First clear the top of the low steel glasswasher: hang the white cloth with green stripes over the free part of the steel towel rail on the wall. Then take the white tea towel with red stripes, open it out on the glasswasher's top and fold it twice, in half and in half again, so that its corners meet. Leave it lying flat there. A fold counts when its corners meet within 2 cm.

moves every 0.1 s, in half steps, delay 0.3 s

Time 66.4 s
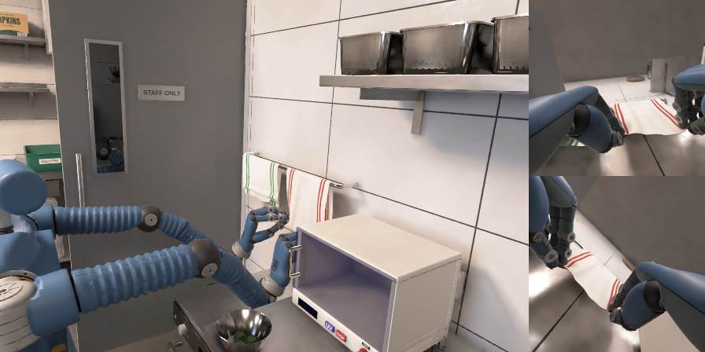C513 R554633576589469535471405489000t527564698i540583701m508579699r478581694e458615489 L527632621595469507531595503000t527434698i538415701m507422699r478419694e389627596

R491484496500500502500 L489484494498498502500
R486470491499498504500 L482470489499498504500
R474446483497498507500 L472444483497496507500
R467428476496498509500 L465428478498494511500
R460412473494498511500e499392464 L458412472499494515500e470368524
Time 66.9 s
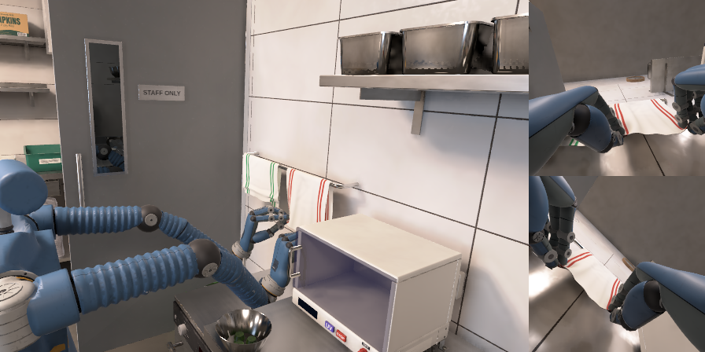C513 R554633576589470535472405488000t527564698i540583701m508579699r478581694e458611489 L526632621595470508530595503000t526434698i539415701m507422699r478419694e389621597

R456400472494496513500 L451402469499492516500e449366543
R451390469494496513500 L446390466499492516500e434366546
R447382468493496516500 L444382462499494516500e430362526
R448378465493496516500 L443376460499496516500
R450374465494496513500 L446374462499496516500
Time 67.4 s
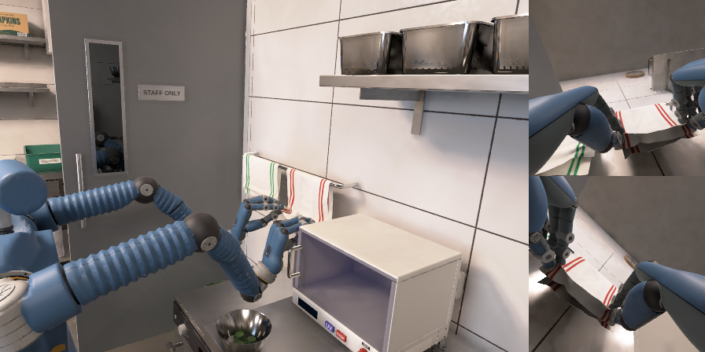C513 R546616570590479538481402492000t527564698i540583701m508579699r478581694e456582479 L518616616597479516521598502000t526434698i539415701m507422699r478419694e380588602

R457372468494496513500 L455372466499496515500
R464370474494496511500 L466372474498496513500
R476366480496498509500 L476368480498496511500
R481366485497498507500 L483364485499496506500
R485366487499498506500 L485364487499496506500
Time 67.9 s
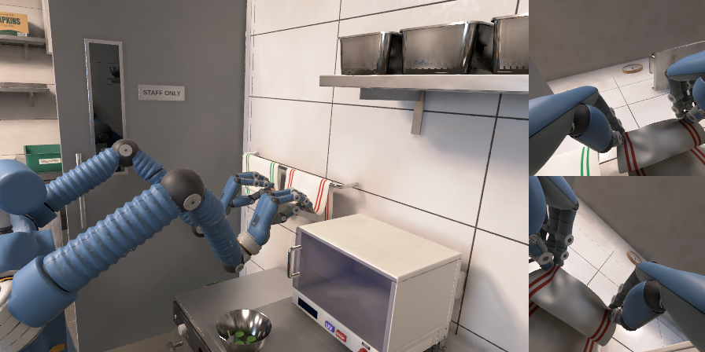C513 R535590563591492541493400497000t527564698i540583701m508579699r478581694e445551462 L506589608597493522507600501000t526433698i539415701m507422699r478419694e361555600

R485364487499498504500e455442438 L487364488499498506500
R485362487497498505500e455448440 L487362486499498506500
R485362485497498505500 L485362489499496506500
R483362485497496505500 L485362489499496504500
R485362485499496504500 L486362491499496504500
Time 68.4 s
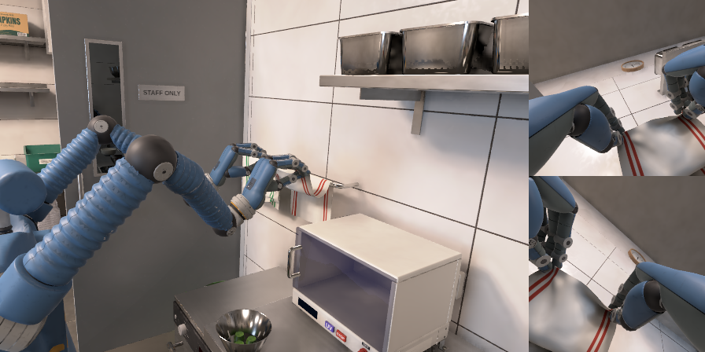C513 R532560560590499543499400499000t527564698i540583701m508580699r478581694e433534446 L504560605597500525500600500000t526433698i539415701m507422699r478419694e345536592

R485362487499498504500 L488362490499496504500
R488362490499498504500 L490362490499496506500
R488362492499498504500e464478473 L490362492499496504500e471476469
R492362491498498502500e469484480 L493362495498496502500e480482473
R495364493498500502500e474486491 L498364498498496502500e493488475
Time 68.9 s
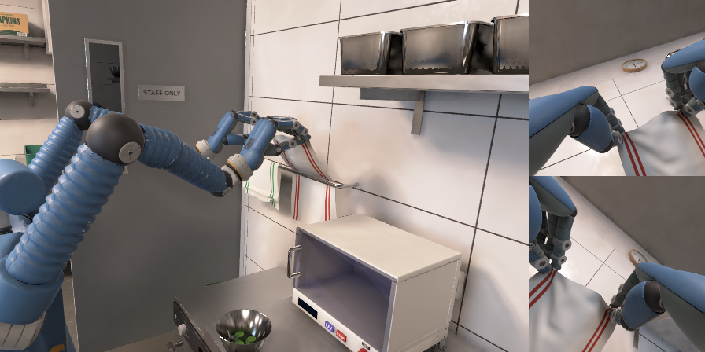C513 R529530557590505544505400502000t527564698i540583701m508580699r478581694e419523433 L502530603596505527495600498000t526433698i539415701m507422699r478419694e331525584

R497362496e478490504 L500362500500496500500
R498362500500500500500 L502362502500496500500
R498362500 L502362502500496498500
R498370500502500500500 L502370502500496498500
R498382498 L500382502
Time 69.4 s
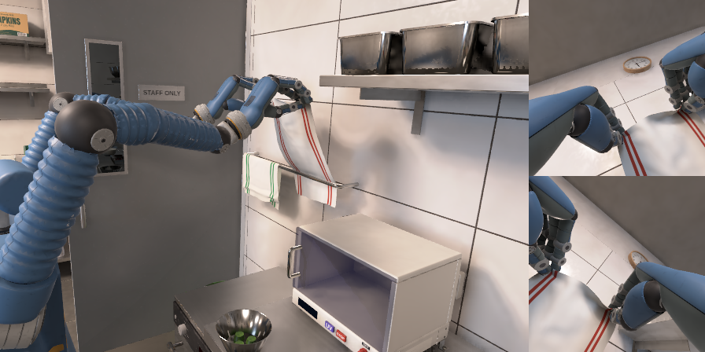C513 R529500556589510544509400504000t527564698i540583701m508580699r478581694e410518429 L502500603595510529490599497000t526433698i539414701m507422699r478419694e326520576

R498406500502500498500 L500406502501496496500
R498432500 L498432502501496496500
R498458500 L500460500
L498480500
R498492500
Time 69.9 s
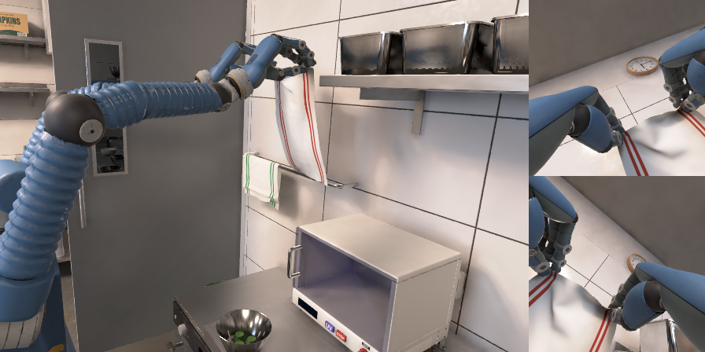C513 R529475557589512545511401505000t527564698i540583701m508580699r478581694e405517434 L504474603594513531488599496000t526433698i539414701m507422699r478419694e330520569

R498496500
hold
hold
hold
hold
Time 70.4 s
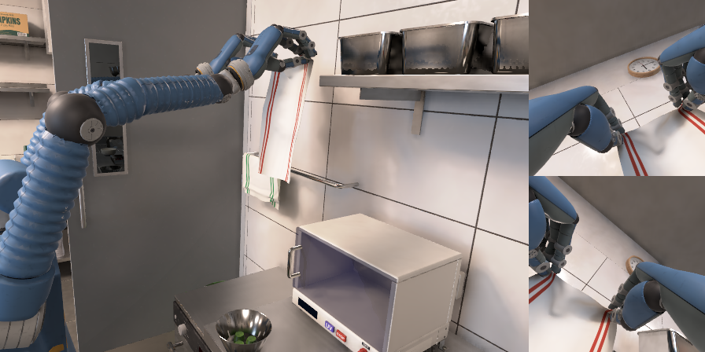C513 R529471557589510545509401505000t527564698i540583701m508580699r478581694e405517435 L504471603594511532490599496000t526433698i539414701m507422699r478419694e331520568

L495498503
R496498501
hold
hold
hold
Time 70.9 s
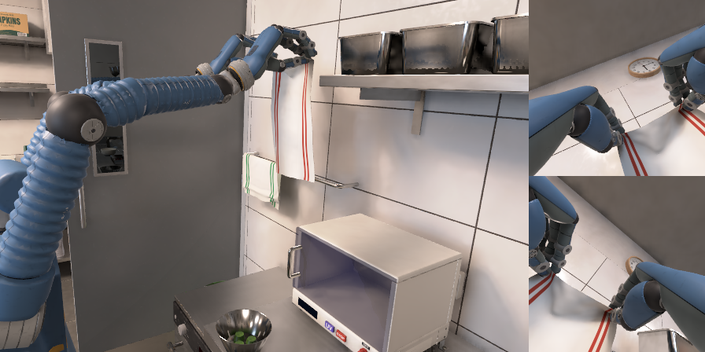C513 R530471557589510545509400504000t526564698i540583701m508580699r478581694e405517435 L504471603594511532490599496000t526433698i539414701m507422699r478419694e331520568

L496496499
hold
hold
R496504501 L496506501
R496518501 L496518501
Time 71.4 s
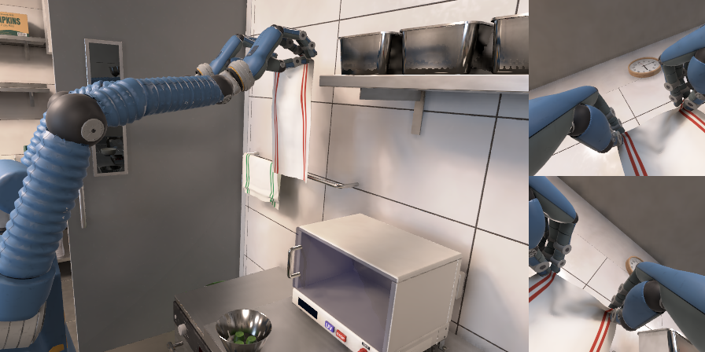C513 R529471557589510545509400504000t526564698i540583701m508580699r478581694e405517435 L504471604594511532490599496000t526433698i539414701m507422699r478419694e331520568

R496542503 L498544502
R499568504e528510498 L501566504
R502592508500502500500e533512500 L504592507
R504612511498502502500e538516505 L504610509
R504622511498502502500 L504622509
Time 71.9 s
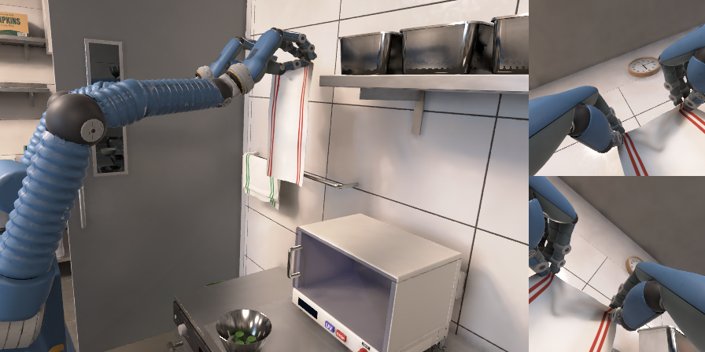C513 R529478557589509545508400504000t526564698i540583701m508580699r478581694e406517433 L504478604594510532491599496000t527433698i539414702m507422699r478419694e330520570

R504624511 L505626507500500502500
R502624510498502502500 L505624507
R504626509 L504624507e531524535
R504626509 L504626509e536526536
R504626511496502503500 L504626509e540530535
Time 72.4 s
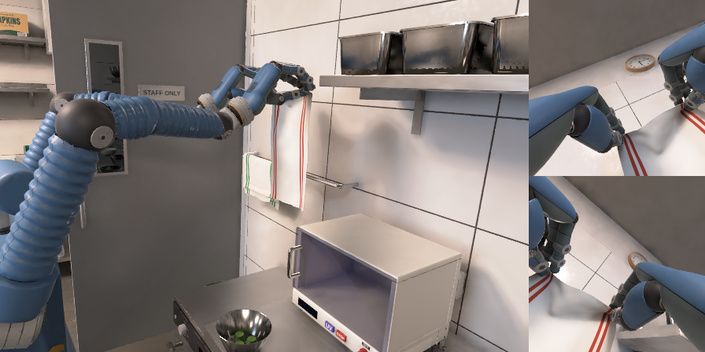C513 R531502559590509544508400504000t526564698i540583701m508580699r478581694e413520433 L505502605594509533492600497000t527433698i539414702m507422698r478419694e330522576

R506624511 L508626509e547534531
R508626511498502502500 L510624508e553538530
R510626510 L512624508e559542529
R512626510500502500500 L514624507500500500500e565548530
R515626511 L514626509e569556529
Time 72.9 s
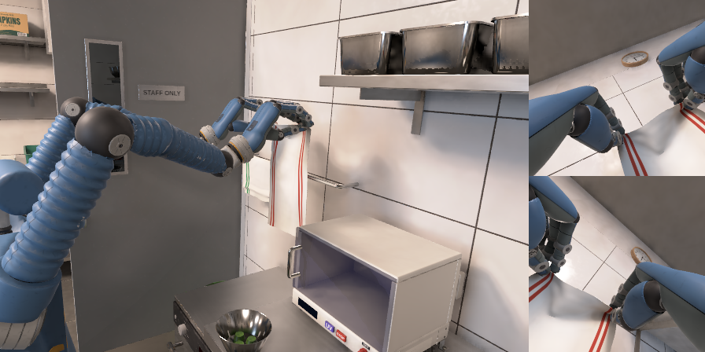C513 R532531561590509543509400504000t526564698i540583701m508580699r478581694e421524438 L506531607594509533491600497000t527433698i539414702m507422698r478419694e337527582

R515626511 L516626509e573562528
R516626511 L516626511500500500500e573566528
R516624509500502500500 L516624509e575570526
R516624509500502498500 L516624509500500500500e576576526
R515626511 L516624509500500500500
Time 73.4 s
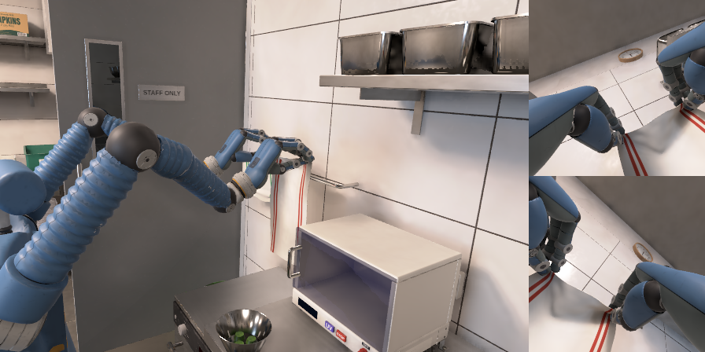C513 R535560563590509542508400503000t526564698i540583701m508580699r478581694e432534449 L510560609594508533492600497000t527433698i539414702m507422698r478419694e350537588

R515616511500500498500 L516616509
R512604510 L514604507502500498500
R507578507 L509578506
R503554504 L505554503
R500526502 L500526502
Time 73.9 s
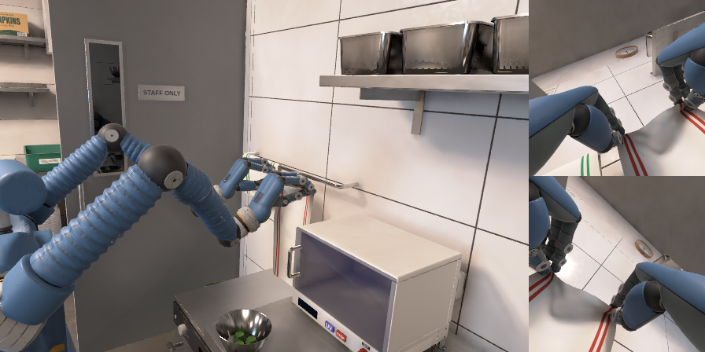C513 R540588565591507542507400503000t526564698i540583701m508580699r478581694e443548461 L514588612594508533493600497000t527433698i539414702m507422698r478419694e364552592

L496508501
hold
hold
hold
hold
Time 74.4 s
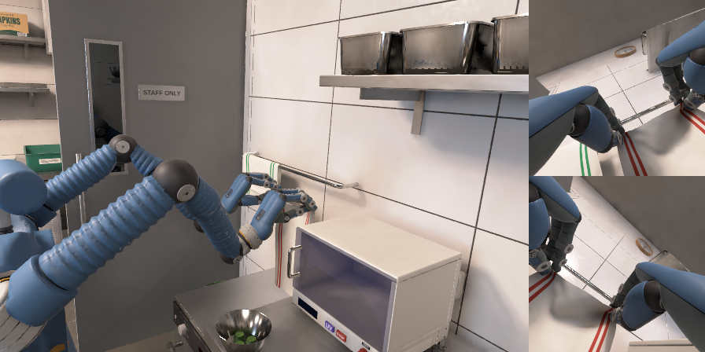C513 R541598566591507542506400503000t526564698i540582701m508581699r478581694e446553464 L516598612594506533494600498000t527433698i539414702m507422698r478419694e368557593

hold
L498496498
R498496498i496480492
L500496498
hold
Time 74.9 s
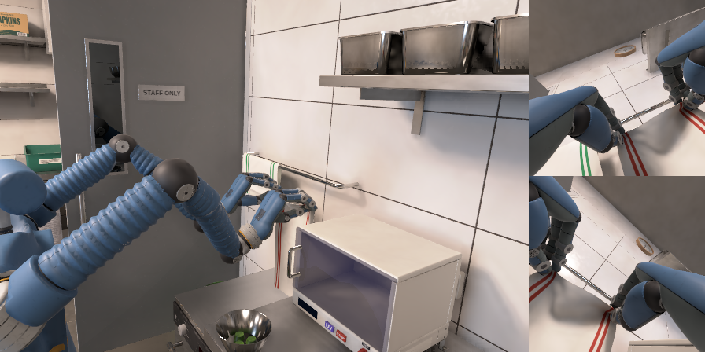C513 R541598566591508542507400503000t526564698i540582701m508581699r478581694e446552464 L516598612594507533494600498000t527433698i539414702m507422698r478419694e368557593

R498496500 L498496500
hold
hold
hold
hold
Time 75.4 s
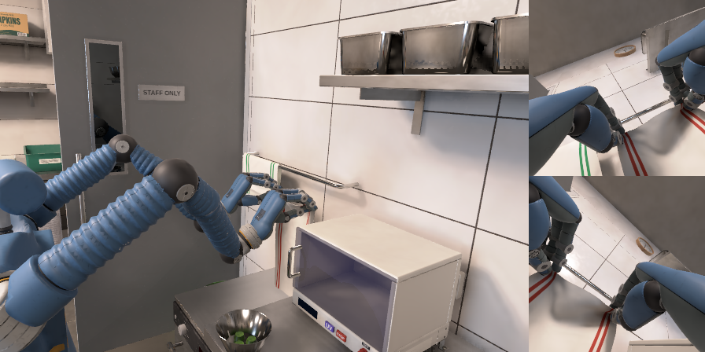C513 R541598566591508542507400503000t525564698i539583701m508581699r478581694e446553464 L516598612594507533494600498000t527433698i539414702m507422698r478419694e368557593

hold
hold
hold
hold
hold
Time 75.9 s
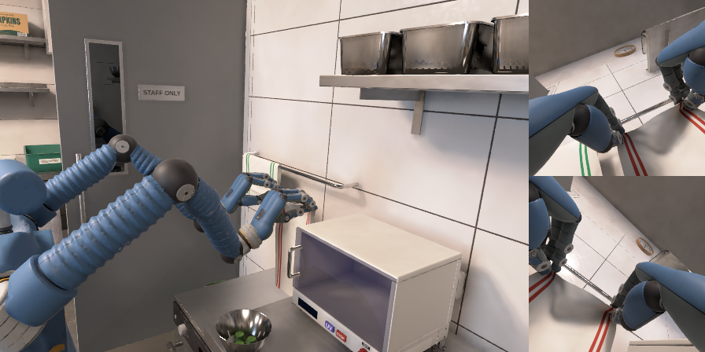C513 R541598566591508542507400503000t525564698i539583701m508581699r478581694e446553464 L516598612594507533494600498000t527433698i539414702m507422698r478419694e368557593

hold
hold
hold
hold
hold
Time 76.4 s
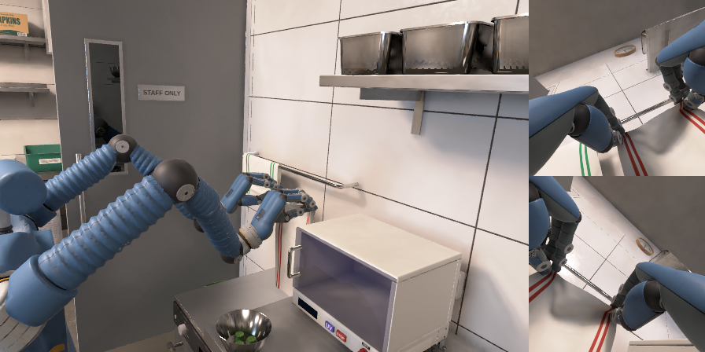C513 R541598566591508542507400503000t525564698i539583701m508581699r478581694e446553464 L516598612594507533494600498000t527433698i539414702m507422698r478419694e368557593

R498496500
R505498503502500498500 L503498504
R512500508501500496500 L512500508501500496500
R525506515503500493500 L525502515503500493500
R537508521504502491500 L537508521502500491500
